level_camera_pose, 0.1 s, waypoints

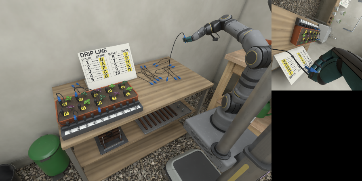R 311 312 895, -56 46 69, -73 13 -67, 8, tips 13 27 104, 17 48 105, 3 48 105. Base. Camera 1544, 0 63 78, 100 0 0
R578578474444546569427513433008t500500500i500500500m500500500 B500500500

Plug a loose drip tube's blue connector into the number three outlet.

R578578473444546569427513433000t501515495i500489496m500496497
